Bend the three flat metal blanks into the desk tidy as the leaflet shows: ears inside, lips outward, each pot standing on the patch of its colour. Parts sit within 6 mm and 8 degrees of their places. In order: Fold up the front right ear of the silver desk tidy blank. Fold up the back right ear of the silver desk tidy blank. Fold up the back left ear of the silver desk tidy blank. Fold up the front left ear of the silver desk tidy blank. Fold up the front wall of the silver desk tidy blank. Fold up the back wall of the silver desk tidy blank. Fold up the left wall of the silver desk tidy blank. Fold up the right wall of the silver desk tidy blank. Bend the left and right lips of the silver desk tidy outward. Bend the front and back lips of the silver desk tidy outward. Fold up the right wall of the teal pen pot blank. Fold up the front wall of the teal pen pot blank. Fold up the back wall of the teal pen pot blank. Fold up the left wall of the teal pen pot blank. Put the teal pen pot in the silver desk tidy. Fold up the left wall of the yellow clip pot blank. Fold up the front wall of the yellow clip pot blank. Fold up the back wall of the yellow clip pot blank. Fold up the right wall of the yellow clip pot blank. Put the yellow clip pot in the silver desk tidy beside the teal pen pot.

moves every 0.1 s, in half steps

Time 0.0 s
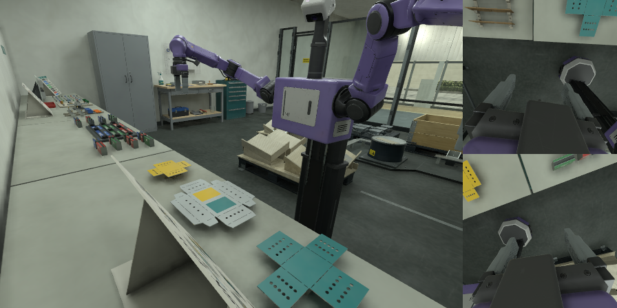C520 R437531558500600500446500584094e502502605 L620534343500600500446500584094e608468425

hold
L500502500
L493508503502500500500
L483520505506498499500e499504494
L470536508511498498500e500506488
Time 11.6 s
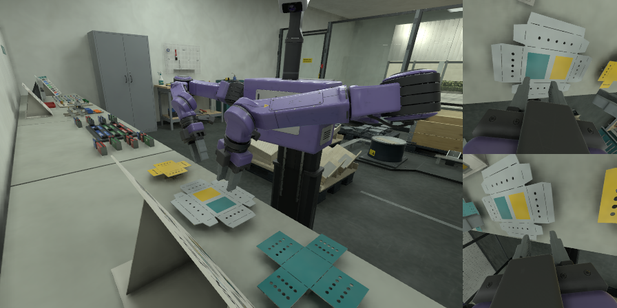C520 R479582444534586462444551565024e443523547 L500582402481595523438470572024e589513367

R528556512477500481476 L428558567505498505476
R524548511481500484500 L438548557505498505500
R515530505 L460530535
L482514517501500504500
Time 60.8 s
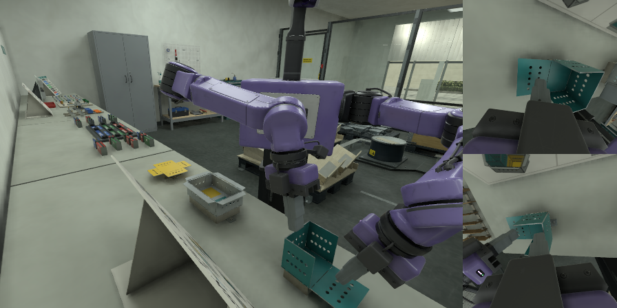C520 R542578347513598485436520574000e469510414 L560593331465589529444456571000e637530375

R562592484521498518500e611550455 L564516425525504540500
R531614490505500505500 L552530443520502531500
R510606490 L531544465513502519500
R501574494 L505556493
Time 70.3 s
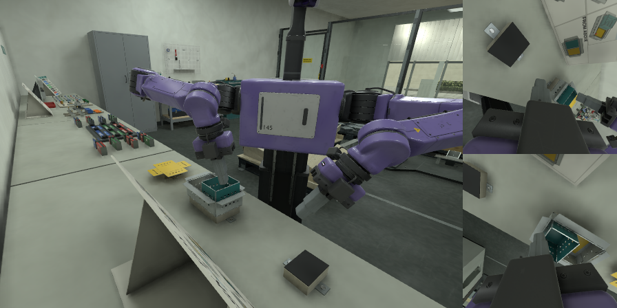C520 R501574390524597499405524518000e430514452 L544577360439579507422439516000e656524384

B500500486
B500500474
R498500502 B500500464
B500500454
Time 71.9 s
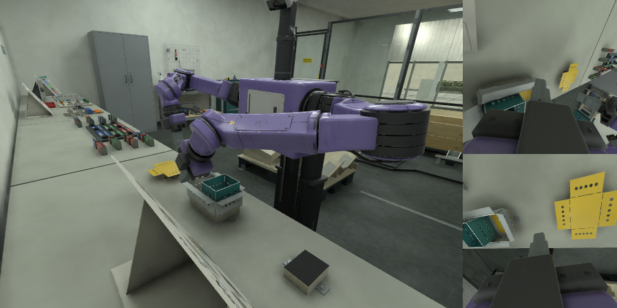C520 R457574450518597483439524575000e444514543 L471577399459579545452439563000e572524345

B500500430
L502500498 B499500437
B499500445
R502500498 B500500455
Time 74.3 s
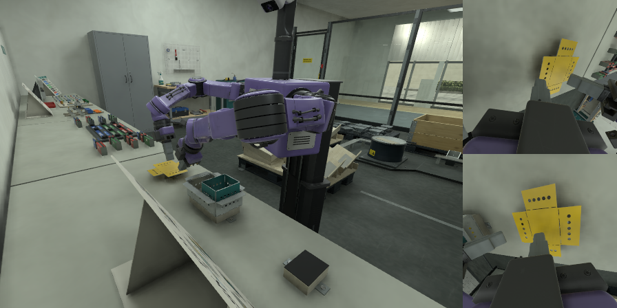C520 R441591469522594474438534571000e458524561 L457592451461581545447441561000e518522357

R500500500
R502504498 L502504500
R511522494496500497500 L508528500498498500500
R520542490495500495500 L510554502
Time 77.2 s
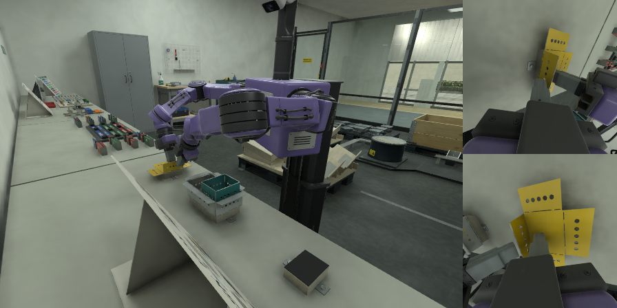C520 R444599467524593471439538570000e457529560 L455593462459579546448439560000e510522365

L585534556514502511500
R502530502 L570552567511500508500
L532564565505500503500
L493560556
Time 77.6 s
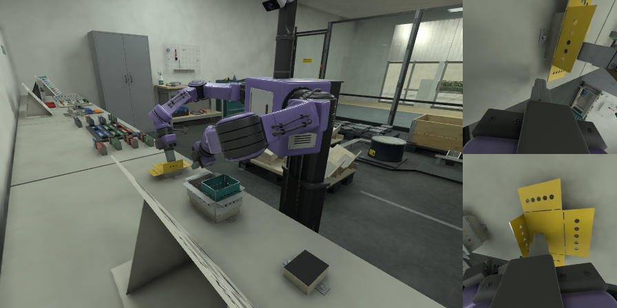C520 R444599467524593471439538570000e457528560 L466601473456574550451433556000e509534366

L472542537
L475522526
L486498511
L491480502
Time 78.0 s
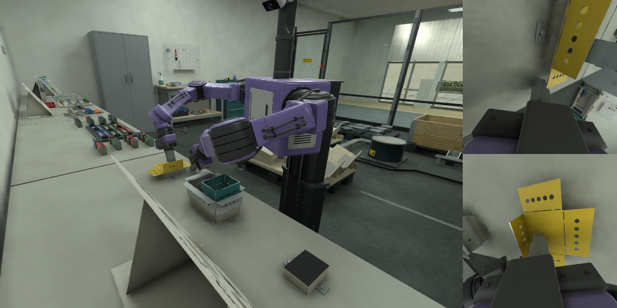C520 R444599467524593471439538570000e457528560 L463604477456574550451433556000e505538371

L491468496502500498500
L485458493503500496500
L476454487
L467458481502500498500
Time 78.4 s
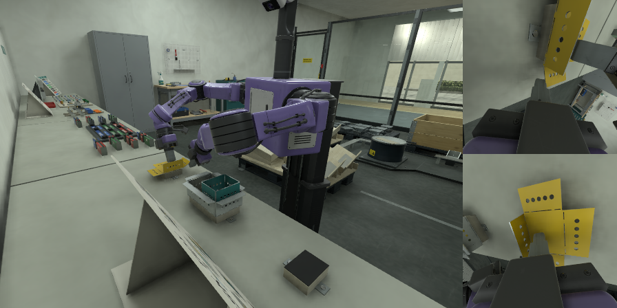C520 R444599467524593471439538570000e457529560 L462599476459575551450434556000e505533371

L458468477
L452478474
L454488477
L459496482
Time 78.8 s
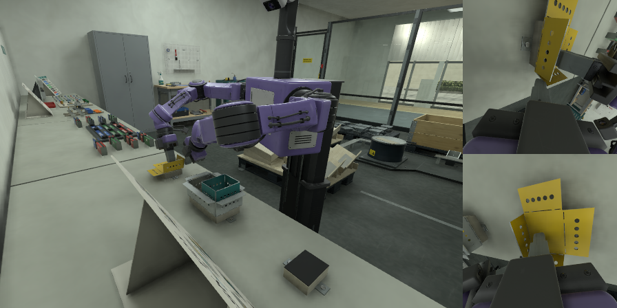C520 R444599467523593471439537570000e457529560 L458595473460575552450434556000e506529369

hold
L473502493
hold
hold
L498504498
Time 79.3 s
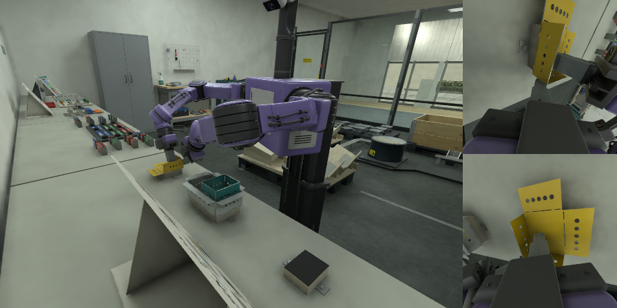C520 R444599467523593471439538570000e457529560 L457595473460575553450434556000e506528369

R502528502 L518502500
R502510502 L540502482
R498492500 L547498458
R482486486 L511492435498498502500
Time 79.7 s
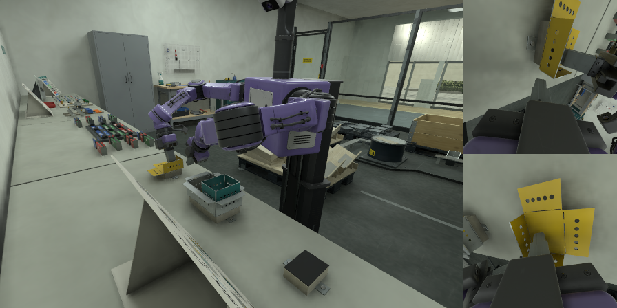C520 R444599467524593471439538570000e457528560 L461595471458575552450433555000e509529365

R465488473e486502467 L463486429497498504500
R467500473 L423488426497500505500e527476475
R480514486 L402496419497500504500e517480487
R493528496 L394504416e512486490
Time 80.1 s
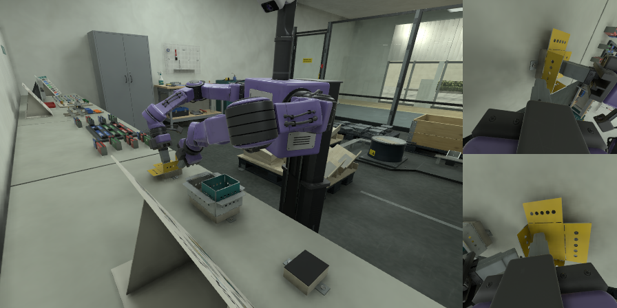C520 R439598464525593472439538570000e455529556 L452593457456574551451433556000e515525360

R498534500 L398514419e502498498
R500532500 L410530431e493516505
L421548448e488532508
L434560483
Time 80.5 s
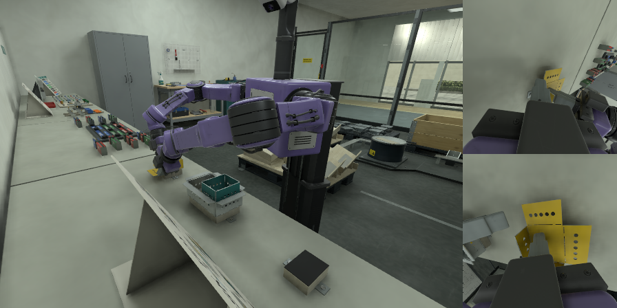C520 R439599464524593471439538570000e455529555 L437597445456574550451433556000e514526360

L448560516
L463542531
L474522527
L483500513
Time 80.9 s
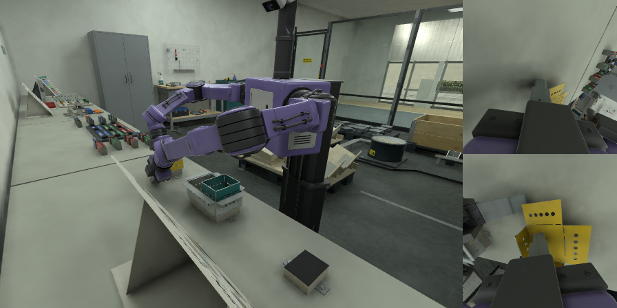C520 R439599464524593471439538570000e455529555 L430604448456575550451433556000e509531366

L491486502
L498472502500500502500
L501460506499500504500
L507454514499500504500e505470495
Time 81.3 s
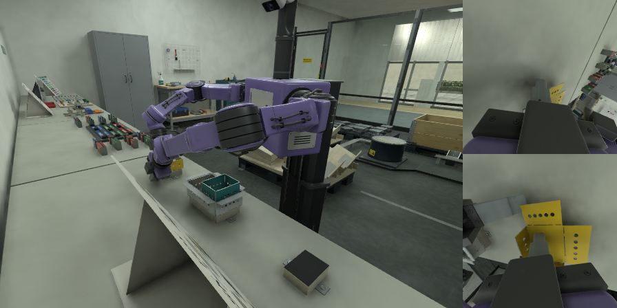C520 R439599464525593471439538570000e455529555 L429602448455575549452434557000e508529366

L514458523499500504500e502476498
R500530500 L520466531e502482498
L524476535
L522486535
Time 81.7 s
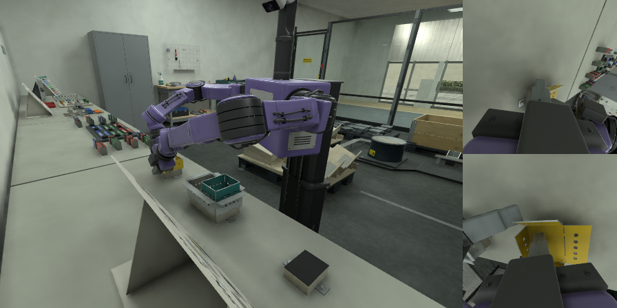C520 R439599464524593472439538570000e455530555 L432596451453575547453434558000e509525366

R500530500 L516494532
hold
hold
hold
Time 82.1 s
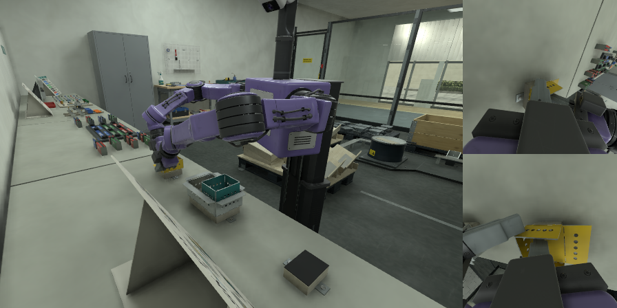C520 R439599464524593472439538570000e455529555 L434595453453574547453433558000e509524366

hold
L496504497
R500526502 L494502480
R500508500 L509502455
R499488506 L530496441499500496500
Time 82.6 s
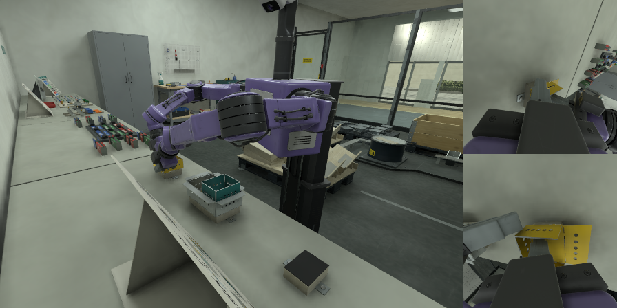C520 R439599464524593471439538570000e455530555 L434595452454574548453433558000e510524364

R498470528 L547474469487500483500e524458482
R491456557499500504500 L548446514472498468500e483428533
R469462584496500507500 L535438568458498457500e436412597
R442480595490498508500 L518456604451500451500e411420650
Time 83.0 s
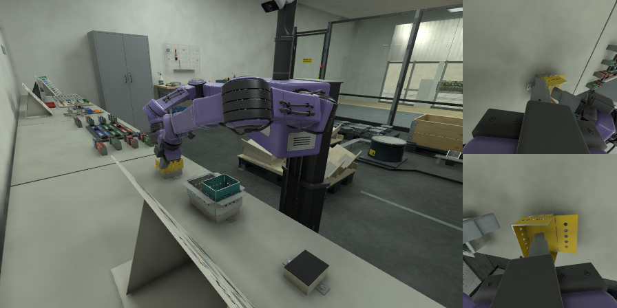C520 R438593471523593471439537570000e459527563 L441588449465585538444448564000e510514366

R430502588471496494500 L499496616452500456500e406454677
R433518572454496483500 L488530610460500464500e418496675
R450534555453496478500 L486560579476500477500
R470548539466498485500 L491572547
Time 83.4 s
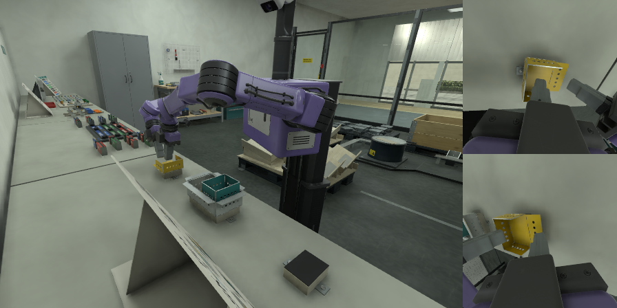C520 R426595485529583453440555559000e464532572 L440590468487598515435480574000e496511395

R496554507481498492500 L495562517
R514554480 L498546502500500502500
R520536469 L498536498
R519516475 L500536498e496522501
